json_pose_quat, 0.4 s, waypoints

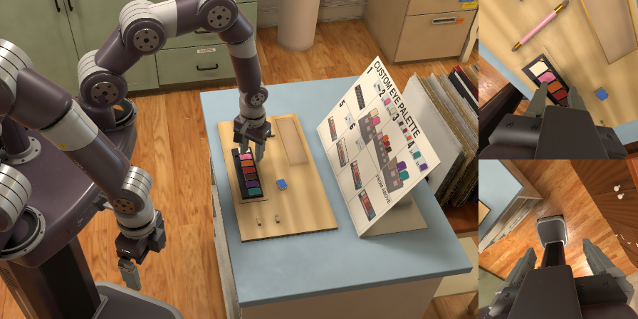R 324 -131 247, 0 0 -100, 0 -100 0, 94. L 356 401 61, 1 -1 -100, 97 -25 1, 42. Base. Camera 702 -605 1153, -25 64 -73, 93 36 0
{"right": {"position": [0.324, -0.131, 0.247], "rotation": [0.000, -1.000, 0.000, 0.001], "gripper": 0.094}, "left": {"position": [0.356, 0.401, 0.061], "rotation": [0.008, 0.791, 0.612, 0.001], "gripper": 0.042}, "base": [0.000, 0.000, 0.000]}

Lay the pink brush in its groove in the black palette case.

{"left": {"position": [0.317, 0.486, 0.060], "rotation": [0.001, 0.951, 0.309, -0.001]}}
